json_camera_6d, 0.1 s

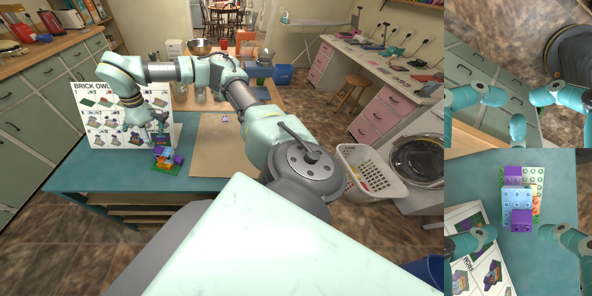R -265 -41 560, 0 64 77, -69 55 -47, 102, tips 0 -34 147, 29 17 147, -95 55 129. L -522 386 115, 0 64 77, 41 -70 59, 27, tips 0 22 133, 18 -11 133, -18 -10 133. Base. Head -54 50. Camera 1431, 0 -64 -77
{"right": {"position": [-0.265, -0.041, 0.560], "rotation": [0.722, 0.531, -0.445, -0.692, 0.552, -0.465], "gripper": 0.102, "thumb": [0.000, -0.034, 0.147], "index": [0.029, 0.017, 0.147], "middle": [-0.095, 0.055, 0.129]}, "left": {"position": [-0.522, 0.386, 0.115], "rotation": [-0.914, -0.311, 0.262, 0.406, -0.700, 0.588], "gripper": 0.027, "thumb": [0.000, 0.022, 0.133], "index": [0.018, -0.011, 0.133], "middle": [-0.018, -0.010, 0.133]}, "base": [0.000, 0.000, 0.000], "head": [-0.941, 0.873]}

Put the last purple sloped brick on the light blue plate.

{"right": {"position": [-0.227, -0.045, 0.568], "rotation": [0.774, 0.486, -0.404, -0.633, 0.591, -0.500], "gripper": 0.102, "thumb": [0.000, -0.034, 0.146], "index": [0.029, 0.016, 0.147], "middle": [-0.097, 0.056, 0.126]}, "left": {"position": [-0.522, 0.386, 0.115], "rotation": [-0.914, -0.311, 0.262, 0.406, -0.699, 0.589], "gripper": 0.027, "thumb": [0.000, 0.022, 0.133], "index": [0.018, -0.010, 0.133], "middle": [-0.018, -0.011, 0.132]}, "base": [0.000, 0.000, 0.000], "head": [-0.941, 0.873]}
